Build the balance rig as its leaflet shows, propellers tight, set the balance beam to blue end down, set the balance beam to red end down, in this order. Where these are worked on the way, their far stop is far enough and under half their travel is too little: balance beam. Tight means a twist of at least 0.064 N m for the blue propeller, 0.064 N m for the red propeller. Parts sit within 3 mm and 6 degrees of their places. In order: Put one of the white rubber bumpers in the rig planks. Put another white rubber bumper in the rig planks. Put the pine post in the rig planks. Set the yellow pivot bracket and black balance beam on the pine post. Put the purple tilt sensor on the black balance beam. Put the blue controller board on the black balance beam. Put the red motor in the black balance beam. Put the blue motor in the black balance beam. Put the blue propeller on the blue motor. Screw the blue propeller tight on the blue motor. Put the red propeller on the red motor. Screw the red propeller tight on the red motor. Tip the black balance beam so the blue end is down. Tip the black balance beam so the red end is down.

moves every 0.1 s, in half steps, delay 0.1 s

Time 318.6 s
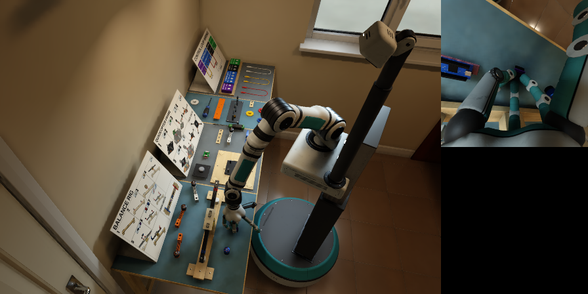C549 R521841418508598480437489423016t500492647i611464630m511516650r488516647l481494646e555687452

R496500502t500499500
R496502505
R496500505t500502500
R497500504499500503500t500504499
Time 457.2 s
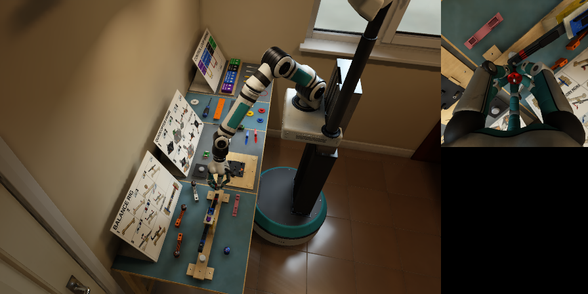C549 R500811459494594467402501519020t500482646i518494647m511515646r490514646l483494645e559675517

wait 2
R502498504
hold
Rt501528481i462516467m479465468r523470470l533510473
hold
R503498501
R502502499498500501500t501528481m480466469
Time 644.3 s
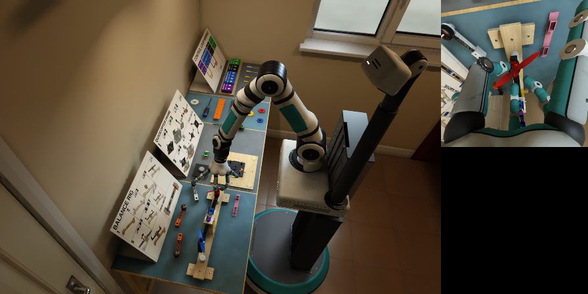C549 R500812458493594467532471410036t500474647i613464629m515521647r485521646l387463629e547661470

hold
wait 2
R503498501497518495500m500499500
R502498499497540486500t500504498i499500500m498497498r501498499
R502498499495564478500t500501500i500499500m499499500r500499500
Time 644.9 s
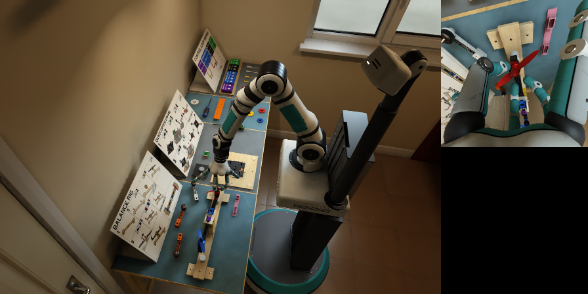C549 R500812458493594467521469407036t500474647i613464629m515521647r485521646l387463629e547661470

R503498501494582471500t500501500i500500499m499499500
R503498501494588470500t500503499i498500501m498497499r502498499l501501501
R501498502494588470500t500508496i494502505m496494497r504494497l505502504
R501498502494588470500t500499500i501500499m501500500r501500500l500500499
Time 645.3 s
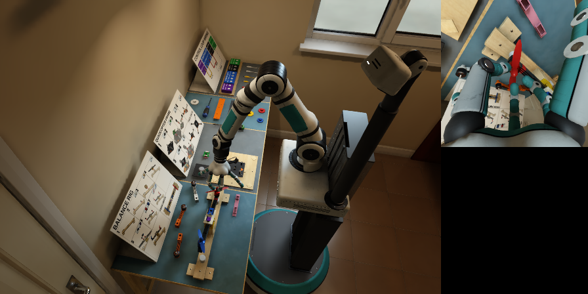C549 R500812458493594467458468415030t500478646i611464630m513518646r486520646l388464630e547661470

R503498501494590470500t500496502l498499498
R503498501493590468500
R503496501493588468500m501502501r499501501
R501498502495588469500
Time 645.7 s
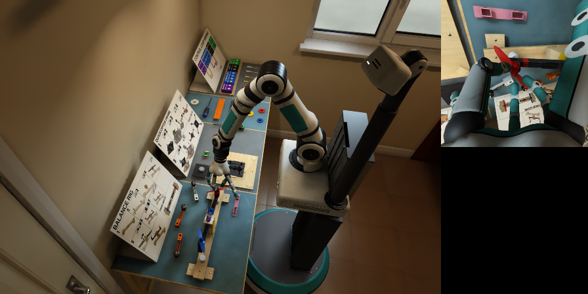C549 R500812458494594467408481465032t500476646i612464629m514519646r486520646l387463629e547661470

R503498501495588469500
R503498501494590470500
R501498502494590470500
R501498502494590470500
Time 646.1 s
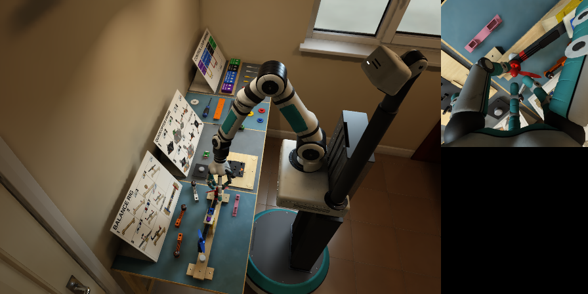C549 R500812458494594467405505532033t500476647i612464629m514519646r486520646l387463629e547661470

R501498502494586470500
R501498502494576474500
R503498501495564478500
R503498501496548484500
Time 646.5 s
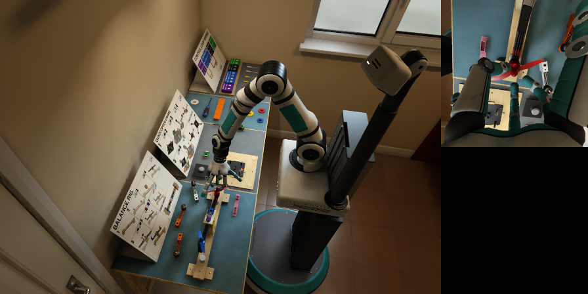C549 R500812458494594467445524580033t500476647i612464629m514519646r486520646l387463629e547661470

R503498501496532488500
R503504501499516494500
R502508499
R501510497
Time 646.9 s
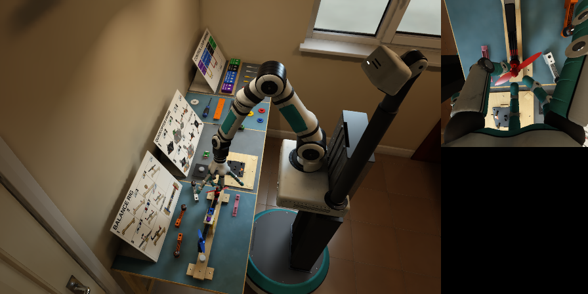C549 R500813458494594467464529589033t500476647i612464629m514519646r486520646l387463629e547661470

R504510498
R504508498
R503506496
hold
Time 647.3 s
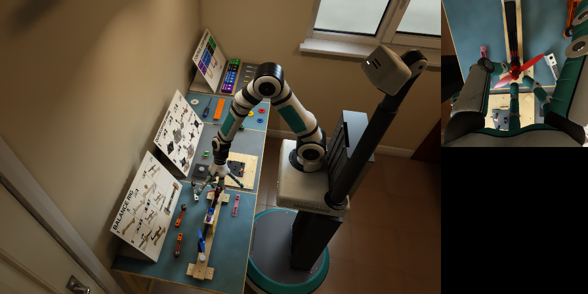C549 R500815457494594467464529589033t500476647i612464629m514519646r486520646l387463629e545663470

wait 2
Rt500504500m498497500r502498500
Rt500505500m497496500r503497500
Rt500505500r503496500
Rt500505500m497496500r502496500
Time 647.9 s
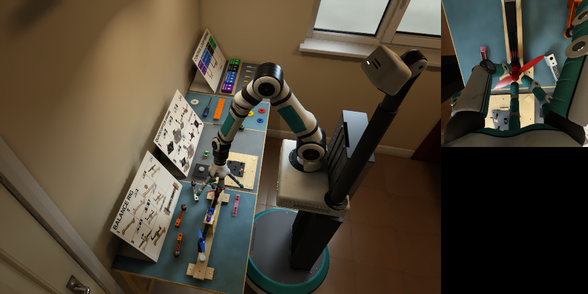C549 R500815457494594467464529589027t500479647i612464629m512517647r487518646l387463629e544663470

Rt500505500m497496500r502496500
Rt500505500m497496500r503496500
Rt500505500m497496500r503496500
Rt500505500m497496500r503496500
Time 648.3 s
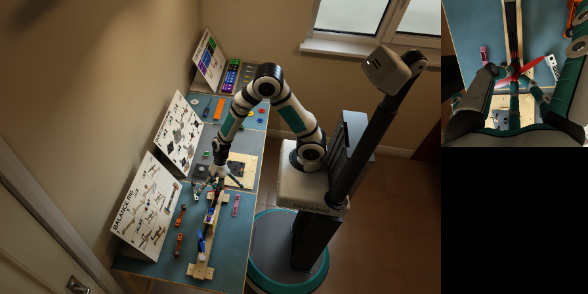C549 R500815457494594467464529589016t500485647i612464629m509513647r490514647l387463629e544663470

Rm500499500r503496500
Rt500500499r503496500
R503500501t500505497m497496497r502497498
Rt500509495i499500502m494492495r504495496l504502504
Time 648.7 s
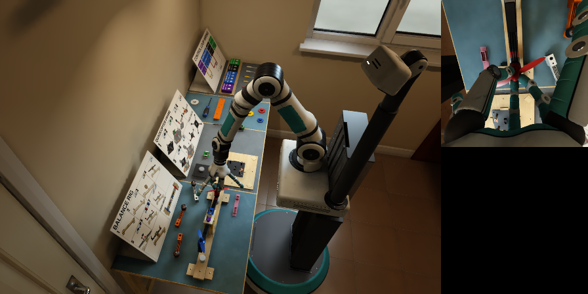C549 R500815457494594467464529589013t500486647i612464629m509512647r492511648l387463629e544663470

Rt500512494i496501504m493491495r504494495l506502505
Ri494502505l506502505
Rt500510495i494502505l506502505
Rt500509495i494502505m495491495r505494496l506502505
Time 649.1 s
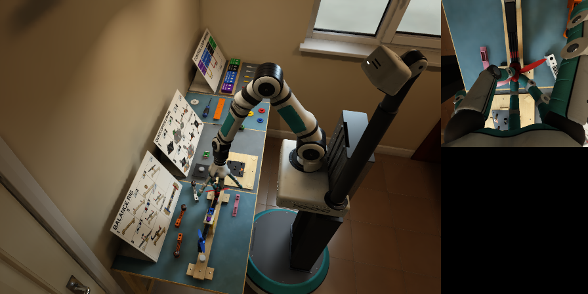C549 R500815457494594467464529589010t500488647i608465633m508512647r492511647l393465634e544663470

Ri494502505l506502505
Ri494502504l506502504
R500502500i494502504l506502504
Ri494502504l505502503
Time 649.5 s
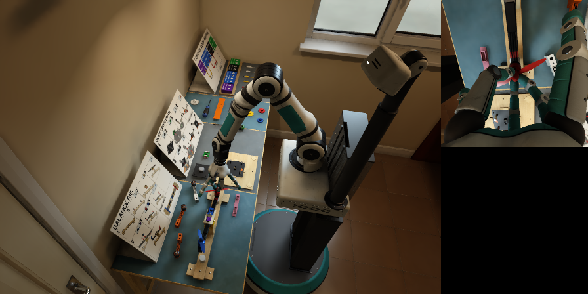C549 R500815457494594467464529589010t500488647i601467638m508512647r492511647l400467639e544663470

Rt500510494i493502504m495491494r506493495l506502503
R501502502499496503500t500511494i493502504m494490494
R501502502500488504500t500513493i494502503m493489493r507492494l505501503
R502502499502478508500t500513492i495502503l505502502
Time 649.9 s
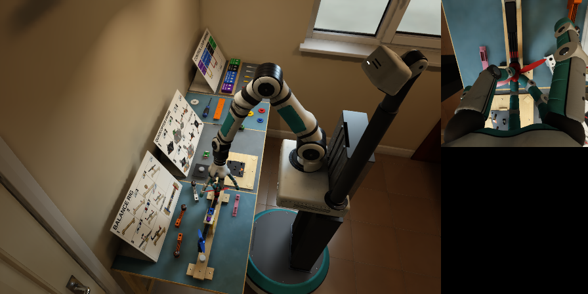C549 R500816457494594467461528588010t500488647i594470643m508511647r492510646l406470643e544663470

R500502500502468513500
R501502502503462514500r508492494
R503502501503460514500
R502502499503458514500
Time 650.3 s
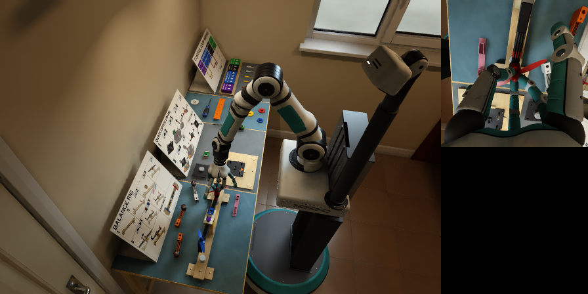C549 R500816457493594467439522576010t500488646i590471645m507511647r492510646l411471645e544663470

R500500500503458514500
R500500500503460514500
R500500500503460514500
R502500499502462513500
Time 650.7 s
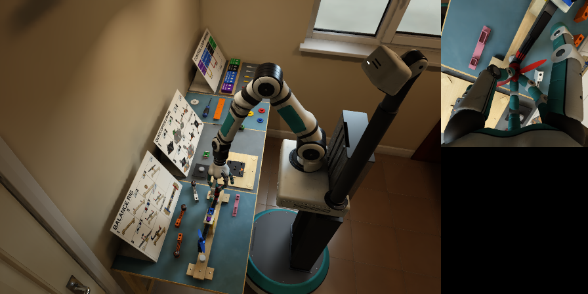C549 R500816457494594467417513554010t500488646i590471645m507511647r492510646l411471645e544663470

R502500499503468510500
R502500499503474510500t500513493m494488493
R502500499502480508500
R502502499500488504500
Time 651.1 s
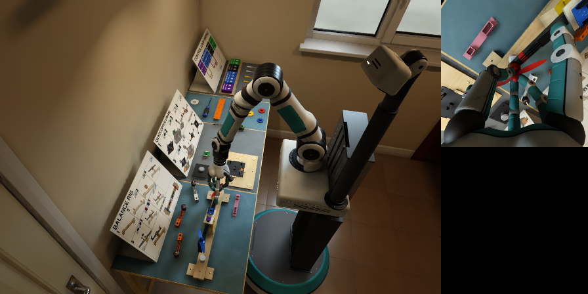C549 R500816457494594467406505533010t500488646i590471645m507511647r492510646l411471645e544663470

hold
hold
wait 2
R502502499500498500500
R502502499500488504500
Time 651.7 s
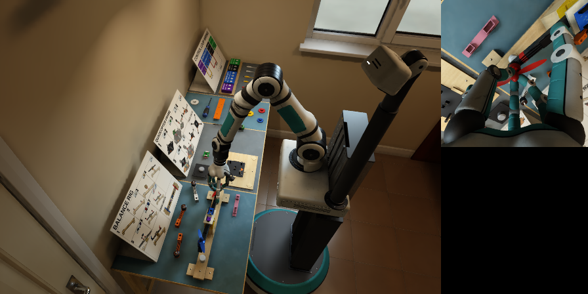C549 R500816457494594467405504530010t500488647i590471645m508511647r492510646l411471645e544663470

R502502499503474510500
R502502499503458514500
R502502499503444519500
R501502497504440521500
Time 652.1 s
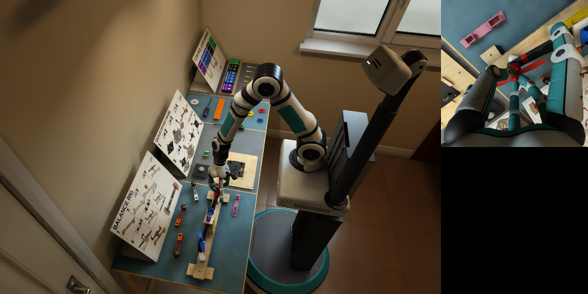C549 R500816457494594467400496506010t500488647i590471645m508511647r492510646l411471645e544663470

R501502497505440522500
R503502496505440522500
R503502496504440521500
R503500496505448518500
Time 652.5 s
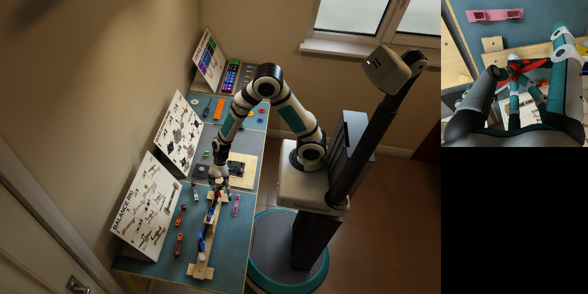C549 R500816457493594467410480462009t500488647i590471645m507511647r492510646l411471645e544663470

R503500496503456514500
R504502498502466513500
R502502499502478508500m495489494r509493494
R504502498502488504500
